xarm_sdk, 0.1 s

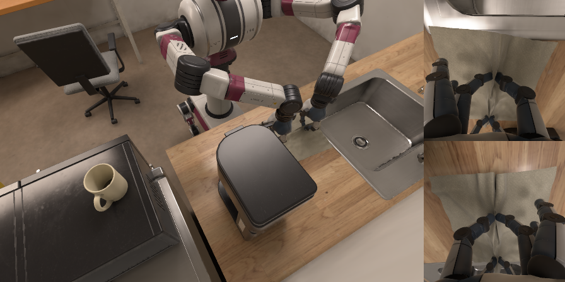R 580 -26 955, 1 0 -100, -100 7 -1, 0, tips 0 -8 145, 23 77 145, 0 9 146, -23 77 145. L 593 120 955, 1 0 -100, 100 -7 1, 0, tips 0 9 145, 23 -86 142, 0 -9 146, -23 -78 145. Camera 886 -437 1723, -47 20 -86, 46 88 -5
right.set_servo_cartesian([580.2, -25.8, 954.7, -179.2, -0.1, -93.8])
right.set_gripper_position(0)
right.move_thumb(0.0, -7.6, 144.7)
right.move_index(23.0, 77.4, 145.1)
right.move_middle(0.0, 9.1, 146.4)
right.move_ring(-23.0, 77.1, 145.2)
left.set_servo_cartesian([593.4, 120.5, 954.7, 179.6, 0.2, 85.9])
left.set_gripper_position(0)
left.move_thumb(0.0, 8.5, 144.9)
left.move_index(23.0, -86.1, 141.8)
left.move_middle(0.0, -8.7, 146.4)
left.move_ring(-23.0, -78.1, 144.9)

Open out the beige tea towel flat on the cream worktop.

right.set_servo_cartesian([578.9, -27.2, 990.9, -179.3, -0.1, -93.8])
right.move_thumb(0.0, 5.5, 138.1)
right.move_index(23.0, 77.3, 145.1)
right.move_middle(0.0, -9.8, 136.8)
right.move_ring(-23.0, 77.2, 145.1)
left.set_servo_cartesian([592.2, 118.6, 990.6, 179.8, 0.2, 85.9])
left.move_thumb(0.0, -5.2, 138.3)
left.move_index(23.0, -86.7, 141.5)
left.move_middle(0.0, 12.0, 135.8)
left.move_ring(-23.0, -78.2, 144.8)
